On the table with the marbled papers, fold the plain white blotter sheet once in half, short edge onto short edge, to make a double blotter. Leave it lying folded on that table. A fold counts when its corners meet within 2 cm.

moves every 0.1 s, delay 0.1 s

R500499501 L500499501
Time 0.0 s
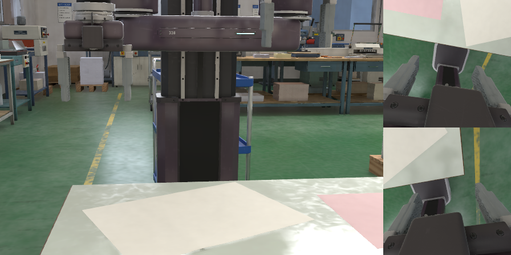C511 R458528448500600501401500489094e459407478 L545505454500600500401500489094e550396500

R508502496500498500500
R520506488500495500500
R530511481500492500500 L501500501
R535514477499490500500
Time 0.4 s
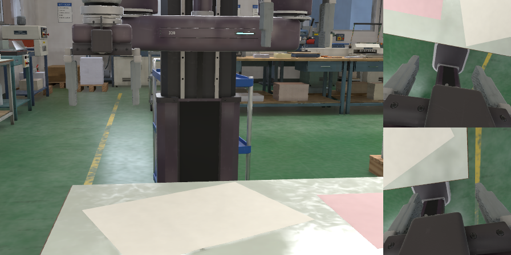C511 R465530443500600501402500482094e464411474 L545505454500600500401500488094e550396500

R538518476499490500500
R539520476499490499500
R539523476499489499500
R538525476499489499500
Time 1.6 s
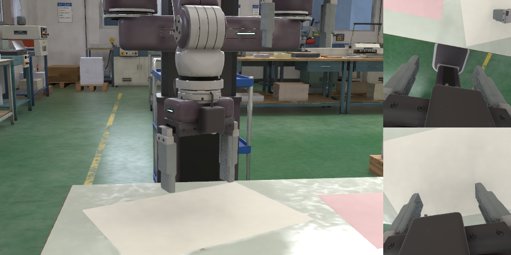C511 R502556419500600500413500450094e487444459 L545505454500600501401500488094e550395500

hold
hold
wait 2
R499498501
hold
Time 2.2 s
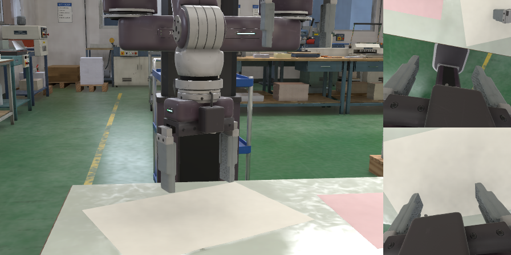C511 R502556419500600500413500450094e487443459 L545505454500600501401500488094e550395500

hold
hold
R500510502500499501500
R499527504
R499532503
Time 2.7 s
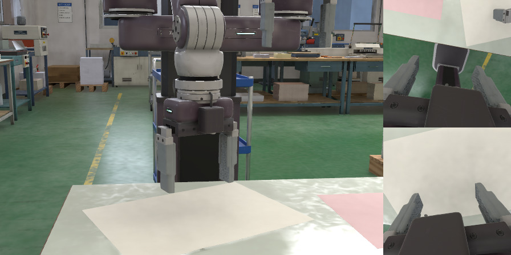C511 R501558419500600500413500450094e487445459 L545505454500600501401500488094e550395500

R499526502
R500515501
R500507502
R499504502
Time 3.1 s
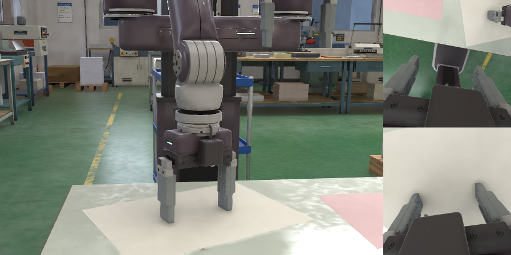C511 R501568419500600500414500450094e488454457 L545505454500600501401500488094e550395500

hold
R499503502
hold
R499502502
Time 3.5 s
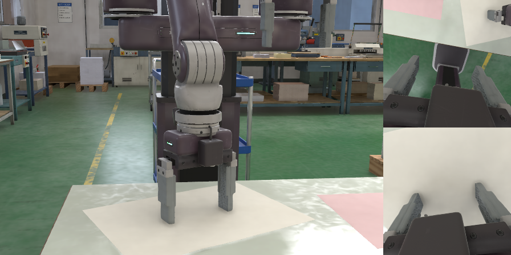C511 R501569420500600500414500450094e488454457 L545505454500600501401500488094e550396500

hold
hold
R499502502500500501490
R499502501500500501490
R499502501500500501490
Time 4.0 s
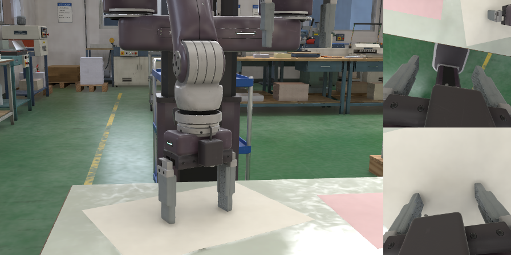C511 R501569420500600501414500450084e488454457 L545505454500600501401500488094e550396500

R499502501499500500490
R499502501499500500490
R499502502500500501490
R499502502500500501490
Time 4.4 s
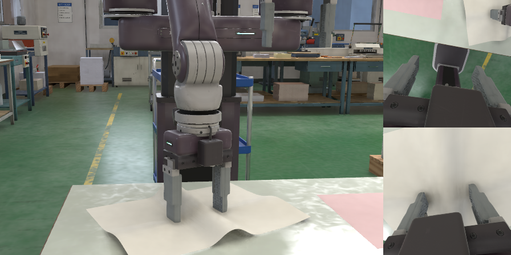C511 R501569419500600500414500450064e488454457 L545505454500600501401500488094e550396500

R499502502500500500490
R499502502500500500490
R499502501500500500495
hold
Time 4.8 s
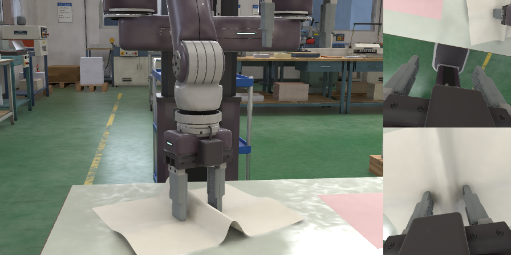C511 R501569420500600500414500450049e488454457 L545505454500600501401500488094e550396500

R500502502500500501497
R500502502
hold
R499502502500500500490
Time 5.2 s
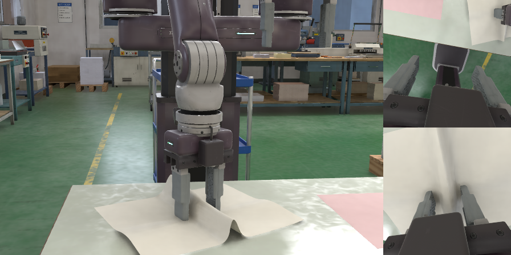C511 R501569420499600500414500450046e488454457 L545505454500600501401500488094e550396500

R499501502500500500490
R499499502500500500490
R499497501500500500490
R500495501499500500490
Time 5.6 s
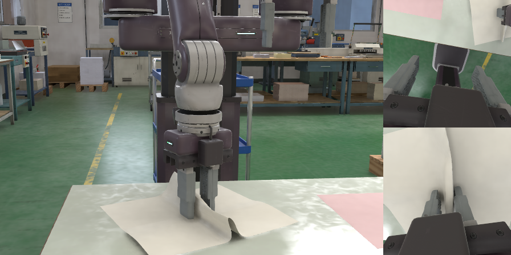C511 R501568420500600501414500450027e488454457 L545505454500600501401500488094e550396500

R500494501499500500490
R500494501500500500490
R500492501500500500492
R500486501500501499493
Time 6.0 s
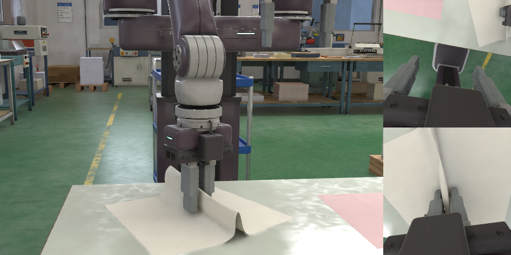C511 R501566420500600500414500450010e488451458 L545505454500600501401500488094e550395500

R499471501502504494495
R499457501504507488500
R500450500504509485500
R500450501505509485500
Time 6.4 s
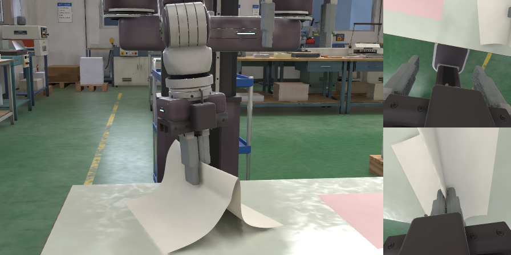C511 R501553420511599502411511456006e484442459 L545505454500600501401500488094e550395500

R502452501505509485500
R505459501505508485500
R510468501505508485500
R514479502505508485500
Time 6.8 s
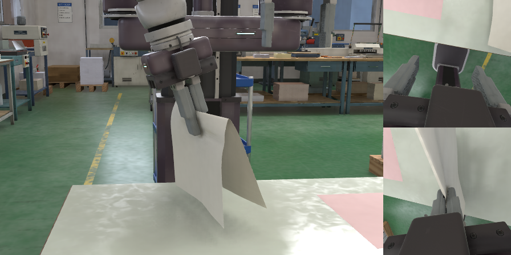C511 R503534420533594506411533469006e475429462 L545505454500600501401500488094e550396500

R518488502505508485500
R520495502505508484500
R519501502504509484500
R516506502504509485500
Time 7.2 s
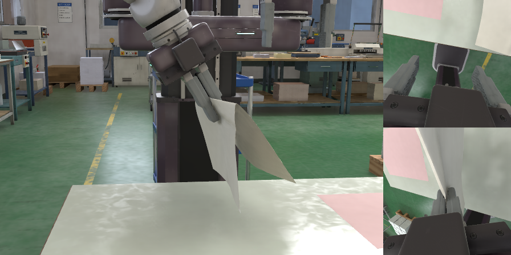C511 R510530420553585507417553483006e473428462 L545505454500600501401500488094e550396500

R512509502504509485500
R508510501504508486500
R504505500502505491500
R501501501
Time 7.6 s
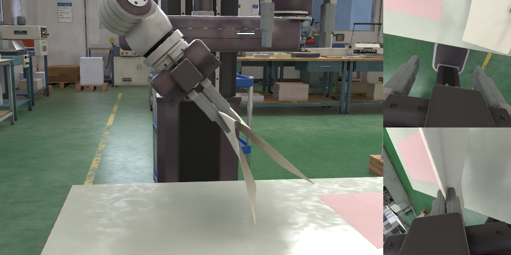C511 R515534420569572504428569496006e470435459 L545505454500600501401500488094e550395500

hold
R500499502500500499490
hold
hold
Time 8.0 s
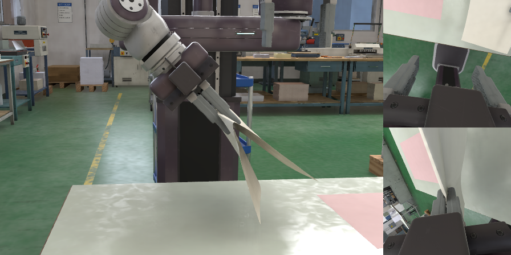C511 R515534420570571504429570496006e469437459 L545505454500600501401500488094e550395500

hold
hold
hold
hold
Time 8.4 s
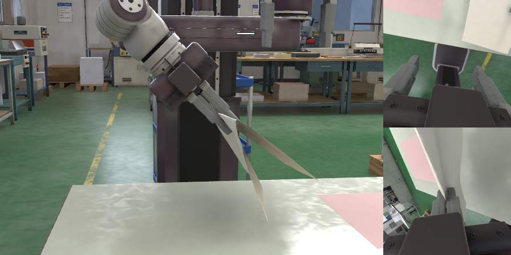C511 R515534420570571504429570497006e469437459 L545505454500600501401500488094e550396500

hold
hold
hold
hold
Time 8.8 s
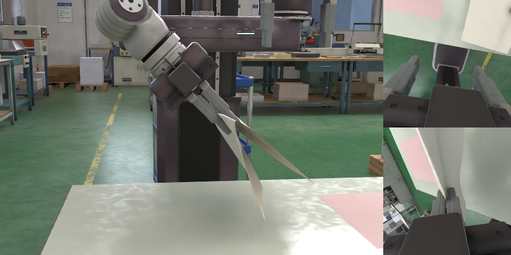C511 R515534420570571504429570497006e469437459 L545505454500600501401500488094e550395500

hold
hold
R495512500
R488525499
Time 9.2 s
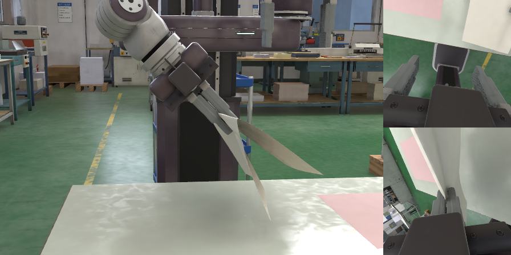C511 R515534420570571504429570496006e469437459 L545505454500600501401500488094e550395500

R480534499
R473537500
R469535500
R470531500
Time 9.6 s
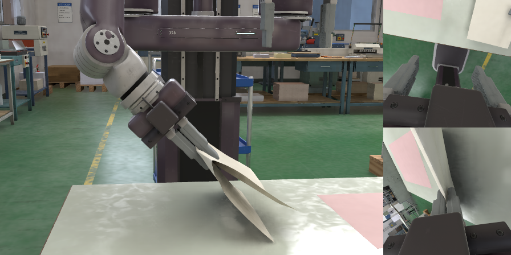C511 R505549420571570504430571497006e464449455 L545505454500600501401500488094e550395500

R476524501
R482517501
R490509500
hold
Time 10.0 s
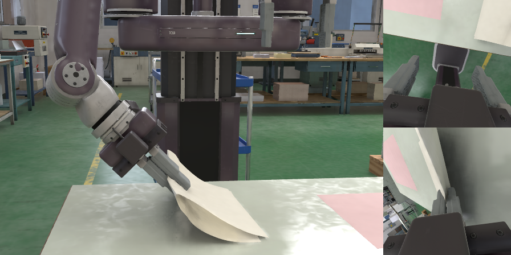C511 R496559419571571504430571496006e457459454 L545505454500600501401500488094e550395500

hold
hold
hold
hold
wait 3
